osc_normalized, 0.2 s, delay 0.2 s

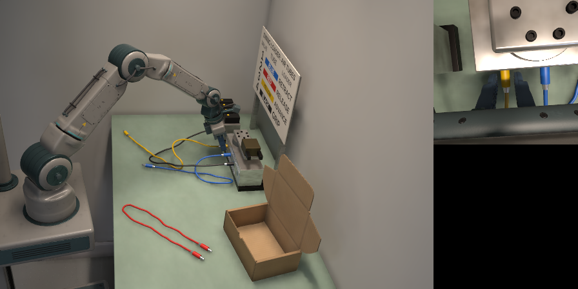R 691 181 915, 34 -6 -94, -15 -99 0, 23. Base. Camera 67 -1158 1913, 34 76 -56, 93 -34 10

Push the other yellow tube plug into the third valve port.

[-0.014, 0.004, 0.053, 0.000, 0.000, 0.000, 0.50, 0.000, 0.000, 0.000]
